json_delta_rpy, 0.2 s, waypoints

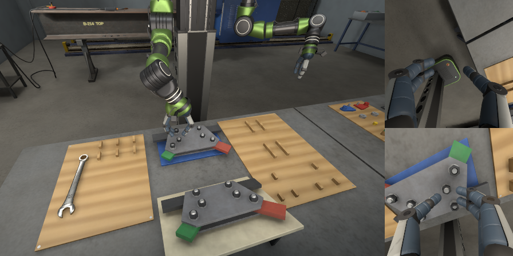R 564 -271 79, -1 -3 -100, -33 -95 3, 28, tips 0 -23 146, 12 22 146, -12 22 146. L 349 452 164, -1 0 -100, 83 -56 0, 55, tips 0 37 146, 12 -35 146, -12 -36 146. Base. Camera 1085 -387 537, -73 25 -63, 29 96 4

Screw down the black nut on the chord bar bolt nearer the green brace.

{"right": {"position": {"x": -3.6, "y": 0.2, "z": 1.3}, "rotation": {"roll": 0.5, "pitch": 0.1, "yaw": 25.0}, "grip": 0.23, "thumb": {"thumb_x": 0.0, "thumb_y": -0.1, "thumb_z": -0.2}, "index": {"index_x": 0.0, "index_y": 0.4, "index_z": 0.0}, "middle": {"middle_x": 0.0, "middle_y": 0.1, "middle_z": -0.4}}, "left": {"position": {"x": -0.3, "y": 0.2, "z": 0.0}, "rotation": {"roll": 0.0, "pitch": -0.1, "yaw": 0.0}, "index": {"index_x": 0.0, "index_y": -0.3, "index_z": 0.0}, "middle": {"middle_x": 0.0, "middle_y": -0.1, "middle_z": -0.1}}, "base": {"forward": 0.1, "left": 0.0, "turn_left": 0.0}}
